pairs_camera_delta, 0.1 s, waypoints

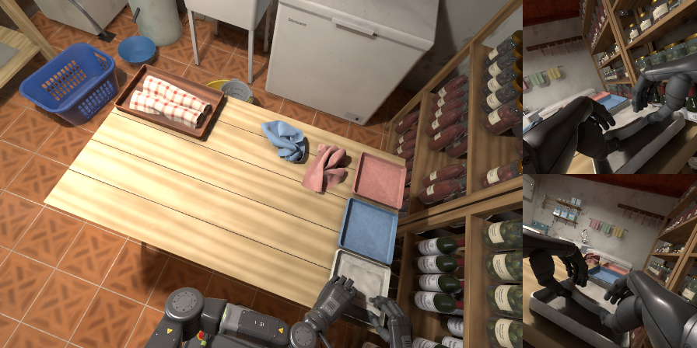R 337 402 758, -30 -24 92, 27 -95 -15, 20, tips 15 29 124, 21 64 126, 4 65 125, -13 65 122, -28 66 110. L 261 367 765, 49 14 86, -54 83 17, 21, tips 15 -29 124, 21 -64 125, 4 -65 125, -13 -65 122, -27 -66 109. Base. Camera 858, 9 -38 -92

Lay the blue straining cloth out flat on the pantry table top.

R: position x=-1 y=+1 z=-2 grip=+1 thumb thumb_x=+0 thumb_y=+0 thumb_z=+1 index index_x=+0 index_y=+0 index_z=+0 middle middle_x=+0 middle_y=+0 middle_z=+0 ring ring_x=+0 ring_y=+0 ring_z=+0 little little_x=+0 little_y=+0 little_z=+0 | L: position x=-2 y=+2 z=-2 rotation rx=+0.3 ry=+0.2 rz=-0.1 grip=-1 thumb thumb_x=+0 thumb_y=+0 thumb_z=+0 index index_x=+0 index_y=+0 index_z=+0 middle middle_x=+0 middle_y=+0 middle_z=+1 ring ring_x=+0 ring_y=+0 ring_z=+0 little little_x=+0 little_y=+0 little_z=+0 | base forward=+0 left=+0 turn_left=+0.0
